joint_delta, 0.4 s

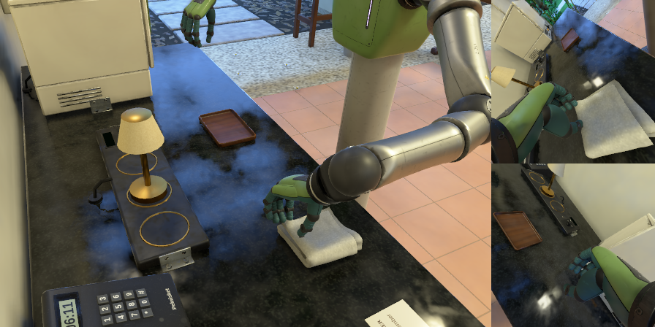R joints 68 72 -68 126 67 -63 31, 472 -243 170, -1 0 -100, 90 43 -1, 31, tips 15 24 124, 21 69 125, 4 70 125, -12 69 121, -28 72 109. L joints 39 53 -22 64 94 -91 -92, 545 453 53, 12 -2 -99, -10 99 -3, 31, tips 15 -24 124, 21 -70 125, 4 -70 125, -12 -70 122, -28 -72 109. Camera 869 924 600, -34 -73 -59, -91 42 1

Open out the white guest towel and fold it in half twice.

R500500500500500500500501t500500500i500500500m500500500l500500500 L496499494492504511488499t500501500i500500500m500499500r500500500l500500500
